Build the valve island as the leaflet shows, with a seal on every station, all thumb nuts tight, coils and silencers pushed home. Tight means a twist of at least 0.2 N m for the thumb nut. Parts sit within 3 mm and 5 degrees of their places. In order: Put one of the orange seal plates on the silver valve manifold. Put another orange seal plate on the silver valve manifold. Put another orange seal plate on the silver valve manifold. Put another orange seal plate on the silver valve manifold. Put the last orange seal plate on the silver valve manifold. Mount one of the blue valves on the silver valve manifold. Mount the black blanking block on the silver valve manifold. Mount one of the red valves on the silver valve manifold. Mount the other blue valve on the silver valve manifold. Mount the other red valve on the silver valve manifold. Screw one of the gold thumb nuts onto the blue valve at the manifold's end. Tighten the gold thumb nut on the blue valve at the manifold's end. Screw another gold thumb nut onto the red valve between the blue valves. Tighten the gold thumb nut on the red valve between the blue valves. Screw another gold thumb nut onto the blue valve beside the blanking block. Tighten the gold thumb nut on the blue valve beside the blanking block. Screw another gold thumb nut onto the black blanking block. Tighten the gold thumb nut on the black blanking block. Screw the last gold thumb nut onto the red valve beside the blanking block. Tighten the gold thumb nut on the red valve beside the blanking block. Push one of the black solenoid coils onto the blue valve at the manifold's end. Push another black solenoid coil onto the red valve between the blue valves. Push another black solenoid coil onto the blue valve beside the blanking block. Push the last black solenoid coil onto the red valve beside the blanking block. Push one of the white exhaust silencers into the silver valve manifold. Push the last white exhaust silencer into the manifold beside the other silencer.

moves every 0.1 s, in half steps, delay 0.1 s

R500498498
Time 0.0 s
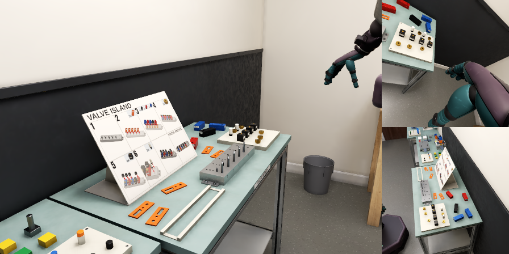C517 R648548543500600500440500580096t515488623i521606624m504606625r487607622l472604602e650421480

R502498500
R502498513504504499500
R504496531509510498500
R505496556513516497500e508506512
R507492577515524495500e513508517
R510490594518530493500e518512522
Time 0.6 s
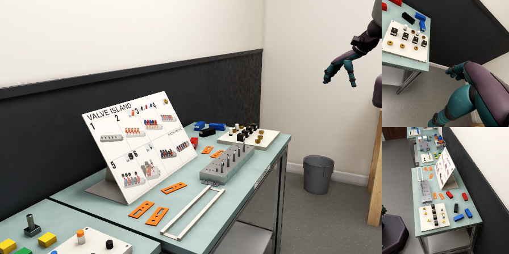C517 R648547548501600504444497583096t515488623i521606624m504606625r487607622l472604602e649422481

R509490598515538495500e517514526
R508494593511542496500e519516528
R504496582506544499500e519516528
R499500567500544502500e519518526
R492504551493540507500e520516524
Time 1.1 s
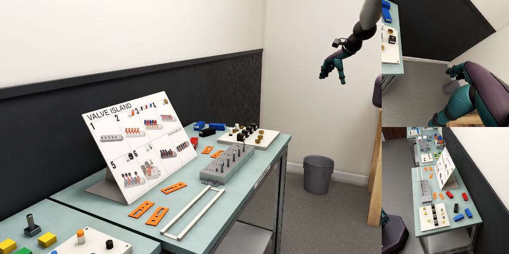C517 R650546567507599511468492594096t515488623i521606624m504606625r487607622l472604602e653424486

R483506535488536510500e516516522
R479506522485528511500
R477506514487522512500
R480504506490514510500
hold
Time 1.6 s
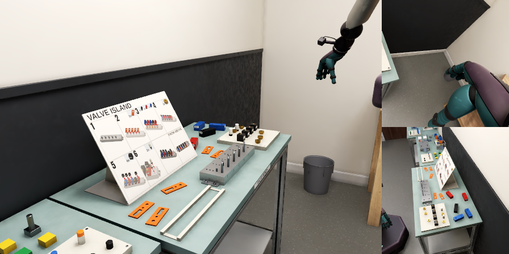C517 R646548574502600502489498599096t515488623i521606624m504606625r487607622l472604602e657427490

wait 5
R501498496
hold
hold
hold
hold
Ri499500500m500490500r500497501
Ri497500500m500466493r500476499l501488505
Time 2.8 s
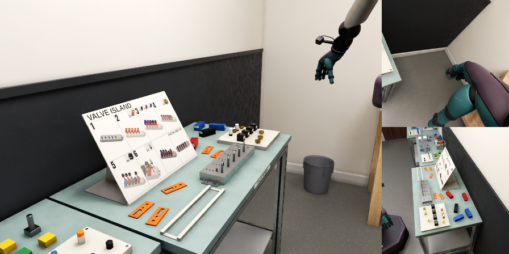C517 R645548574500600500491500600096t515488623i521606624m504606625r487607622l472604602e658428491

Ri495500500m501445471r501442481l504457504
Ri495500500m502450457r502440455l507437481
Rm502472461r503461449l506449456
Rm501492479l503477456
Rm501497492r501499488
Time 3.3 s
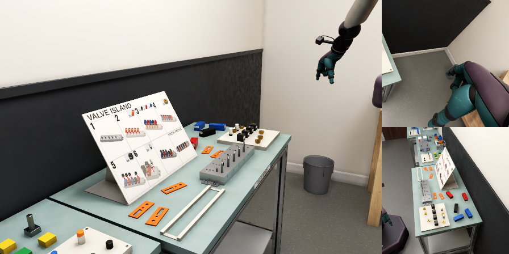C517 R645548574500600500491500600072t515488623i516605624m506545585r489541582l478541586e658428491

Rm500500495l500501494
Rm500500496r500501496l500501497
B504504500
B512512500
B524522500
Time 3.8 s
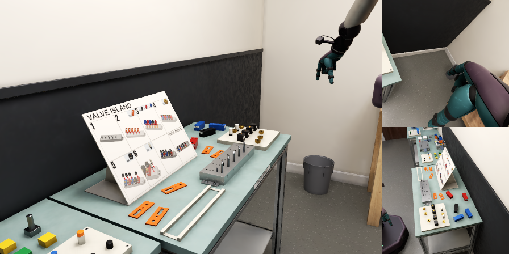C517 R645548574500600500491500600072t515488623i515605624m506544575r490540567l478539560e657428491

B534531500
B541538499
B544541499
B543541499
B540537500
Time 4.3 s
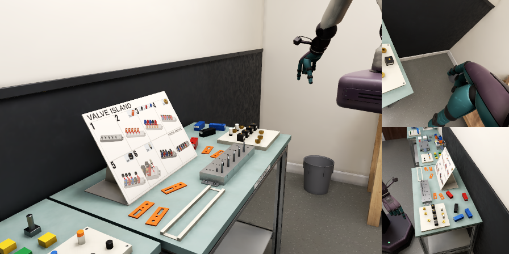C517 R618548579500600500491500600072t515488623i515605624m506544575r490541566l478539560e628428496

B533531500
B524522500
B512512500
hold
hold
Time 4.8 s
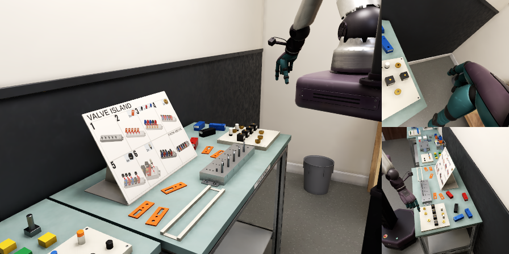C517 R600548581500600500491500600072t515488623i515605624m506544575r490541566l478539560e614428498

hold
hold
hold
hold
hold
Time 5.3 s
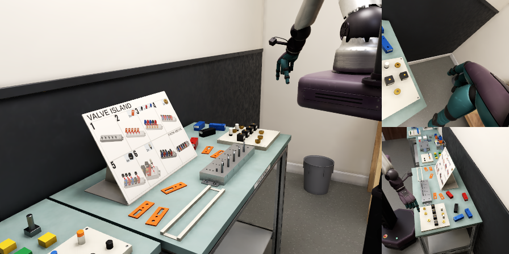C517 R601548582500600500491500600072t515488623i515605624m506544575r490541566l478539560e614428499

hold
hold
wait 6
R500498498e506506493
Re508508489
Re511512486
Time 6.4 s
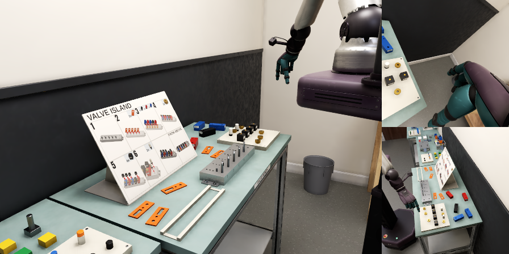C517 R601548581500600500491500600072t515488623i515605624m506544575r490541566l478539560e614428498

Re511512486
Re511514484
Re514516482
Re514520480
R500496498e515522477
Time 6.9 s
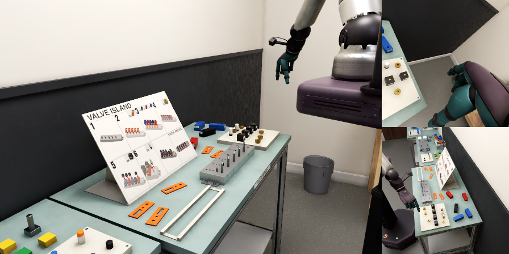C517 R601548582500600500491500600072t515488623i515605624m506544575r490541566l478539560e616431496

Re517524475
Re517528475
Re518530473
Re516534471
Re516536471
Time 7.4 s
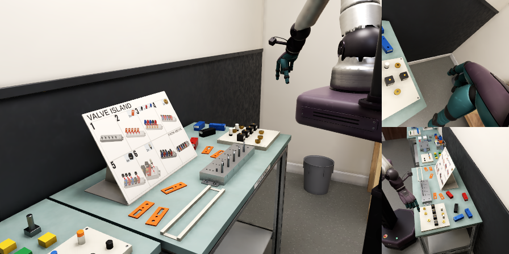C517 R601548582500600500492500600072t515488623i515605624m506544575r490541566l478539560e620437490

Re515538468
Re515540468
Re513542468
Re510544469
Re508544469
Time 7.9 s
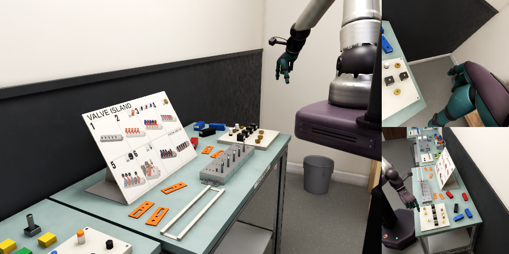C517 R601548582500600500492500600072t515488623i515605624m506544575r490541566l478539560e622445484

Re508546471
Re506546471
Re504546472
Re503546474
Re501546476
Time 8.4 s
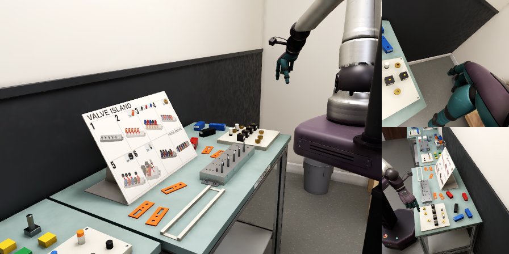C517 R601547582500600500492500600072t515488623i515605624m506544575r490541566l478539560e623454478

Re501546476
R500498498e498548477
Re498548477
Re498550479
Re498550479
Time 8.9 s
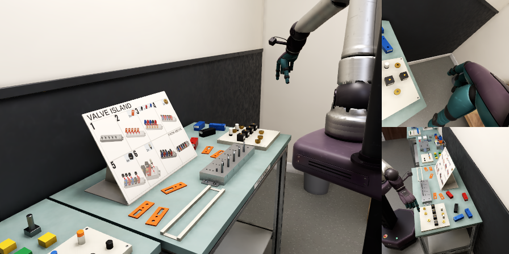C517 R601548581500600500492500600072t515488623i515605624m506544575r490541566l478539560e623461474

Re498552481
Re497552483
Re497552483
Re497552485
Re497552487
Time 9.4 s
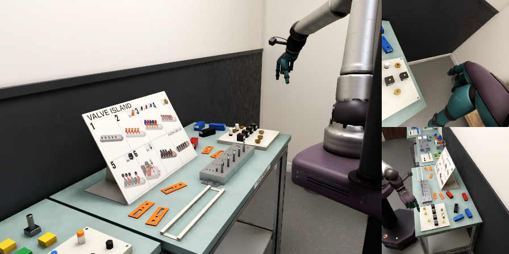C517 R601547582500600500491500600072t515488623i515605624m506544575r490541566l478539560e622472470

Re497552487
Re496552489
Re496552491
Re498552491
R500500498e497554493
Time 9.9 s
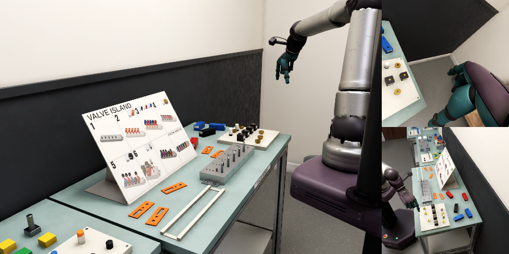C517 R601547581500600500492500600072t515488623i515605624m506544575r490541566l478539560e622484468

Re499550496
Re499544496
Re498536498
Re498530498
Re498526500
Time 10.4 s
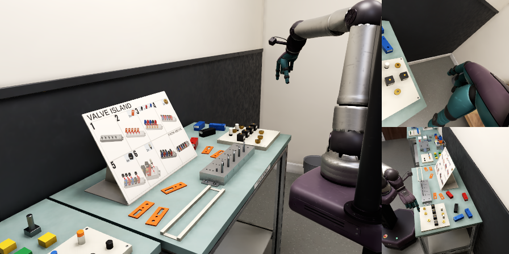C517 R601547582500600500492500600072t515488623i515605624m506544575r490541566l478539560e621491467

Re500524500
hold
Re500516500
R502500498
hold
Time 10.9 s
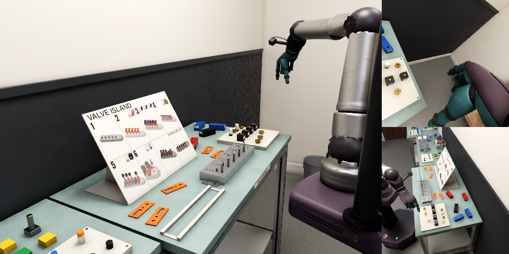C517 R601547581500600500492500600072t515488623i515605624m506544575r490541566l478539560e621495467

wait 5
R500500498
hold
R497502495500496500500
R492504488500492500500t500503501i500494501
R475512472500476500500t500512501i500483498
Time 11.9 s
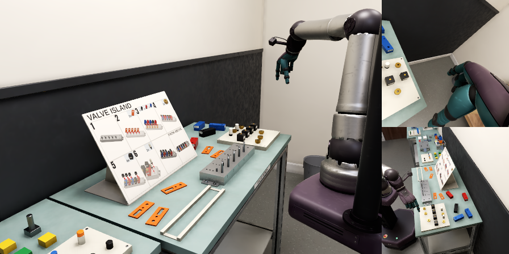C517 R601548581500600500490500599071t515488623i515604624m506544575r490541566l478539560e621496467

R455520452500460500500i500483497
R433532429500438500500t500512500i500485489
R416542412500424500500t500509496i501487485
R405546403500414500500t500511490
R400548398500410502500t501512483i501497493
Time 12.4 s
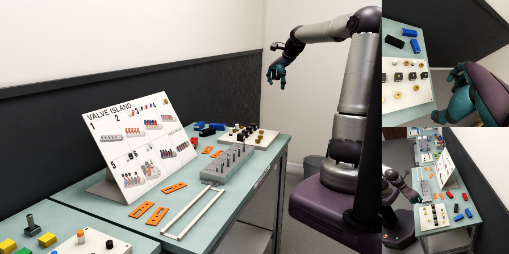C517 R588554568501600500452500588038t516507621i516577609m506544575r490541566l478539560e620495459

R399550396500408502500t500510485i500499498
R399550396500406502500t500505498i501495498m500500499l501500499
R397550395500406502500t499498502i500499500m500500499e511506506
R397550395500406502500t500503499i500496500e520510520
R399550396500406502500t501513493i501491497m500500497r500500498l500500498
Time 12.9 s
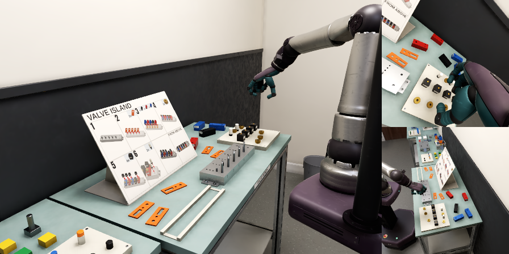C517 R569563550501600500412500548029t516515611i517574607m506544574r490541566l479539559e619494457

R399550396500406502500t501502496i500501501m500500501r500499500l500500501
R399550396500406502500r500500501l500500501
R397550395500406502500i499507502m500500502
R399550394498406500500
R399550396498408500500
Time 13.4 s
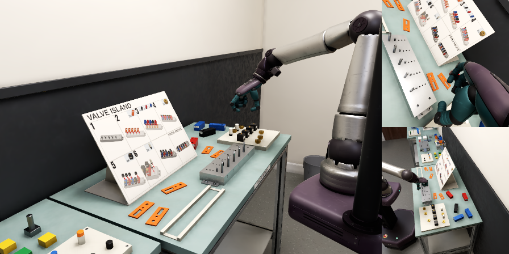C517 R549574530500600501401500486026t517518607i516575608m506544574r490540566l479539560e624497466

R399550396500408500500
R399550396500408500500
R399550396500408502500
R399550396500408502500
R399550396500408502500
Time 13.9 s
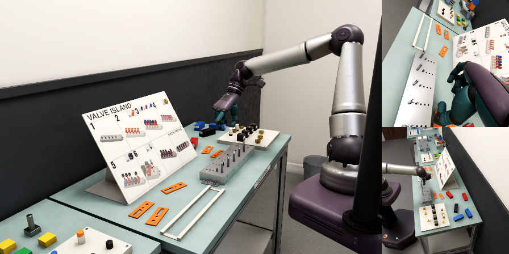C517 R528584510500600500429500430027t517518607i516576608m506544574r490540566l479539560e621505489

R399550394500408500500
R399550394500408500500
R399550394500408500500
R399552396500408500500
R399552396500408500500
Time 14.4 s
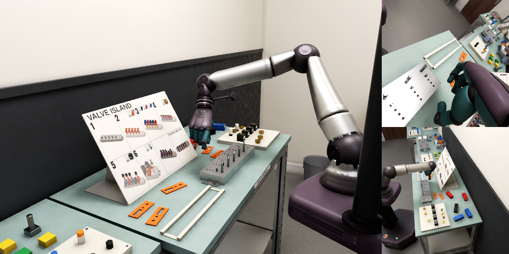C517 R508594489500600500485500401027t517518607i516576608m506544574r490540566l479539560e597520507

R399550396500408500500
R401550394500408500500
R410546402500414500500
R420542412500424500500
R442530435500444502500
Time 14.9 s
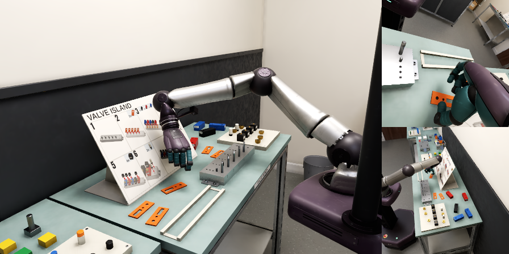C517 R488604469501600500546500411027t517518607i516576608m506544574r490540566l479539560e561538503

R462520458502462502500
R482510478
hold
hold
R502498498500500500500
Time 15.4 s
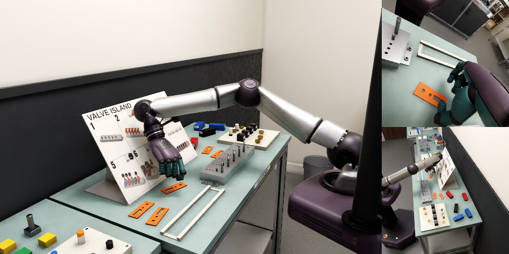C517 R481607462500600500564500423027t517518607i516576608m506544574r490540566l479539560e547546494

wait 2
R513500505
R522500511
R531500517
R533498517
R524498513
